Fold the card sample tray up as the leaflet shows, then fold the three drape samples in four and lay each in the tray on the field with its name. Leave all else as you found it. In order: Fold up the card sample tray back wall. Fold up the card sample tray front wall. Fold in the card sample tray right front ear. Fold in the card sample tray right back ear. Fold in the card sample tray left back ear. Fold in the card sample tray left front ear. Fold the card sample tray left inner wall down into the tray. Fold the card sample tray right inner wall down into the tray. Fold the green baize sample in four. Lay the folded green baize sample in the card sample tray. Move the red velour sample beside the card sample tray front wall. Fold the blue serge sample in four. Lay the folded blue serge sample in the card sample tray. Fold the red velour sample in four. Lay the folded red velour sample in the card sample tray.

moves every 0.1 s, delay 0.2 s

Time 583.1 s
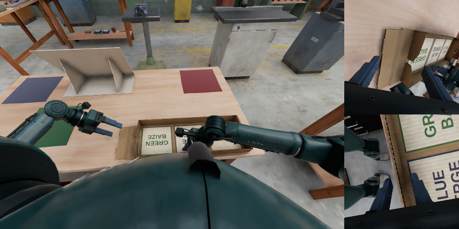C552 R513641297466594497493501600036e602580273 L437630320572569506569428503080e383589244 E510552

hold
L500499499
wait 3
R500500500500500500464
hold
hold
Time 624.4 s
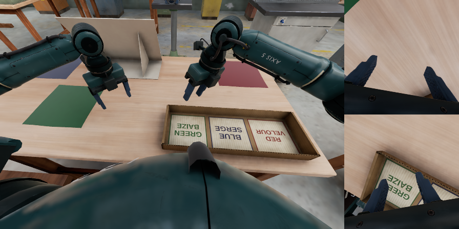C552 R518589333475597504583520552052e594551290 L447595331500600502577499564090e386552290 E510552

R504501503495519498500 L483505507500488500500
R505501503495519498500 L484505506500489500500
R504501504496519499500 L483504506500489500500
R504501504496519499500 L483504505500489500500
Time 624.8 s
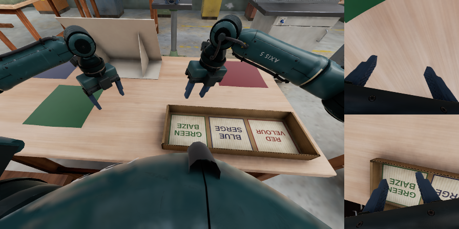C552 R520590334479598503595520526052e593550291 L440597334500600502565499576090e383552287 E510552

R505501503495518498500 L483505505500489500500
R505501503495519498500 L483505505500488501500
R504502503496519499500 L484505506500488501500
R503502503496519500500 L484505507500489500500
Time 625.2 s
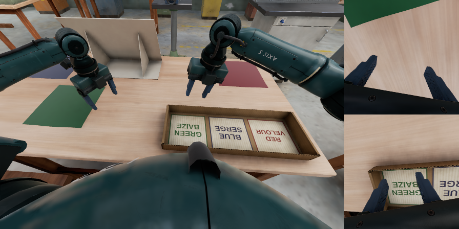C552 R522590335481598502598519498052e592550291 L433599336500600501553499585090e380551283 E510552

R502502503496519500500 L484504506500489500500
R502502503497519500500 L484504506500489500500
R502502502497519500500 L484505506501489500500
R503502502497519501500 L483505506501488500500
